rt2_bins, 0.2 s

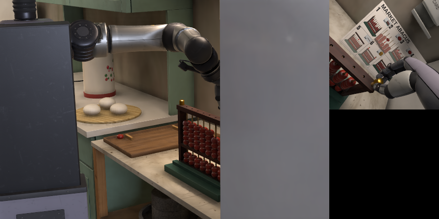R -217 -518 245, 0 0 -100, 26 -96 0, 7, tips 13 29 104, 19 49 105, 5 49 105, -8 36 47. Base. Camera -1583 -54 628, 95 -20 -25, -21 -98 -3

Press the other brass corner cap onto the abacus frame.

0 128 128 128 128 128 128 255 128 128 128 128 128 128 128 128 128 128 128 128 128 128 128
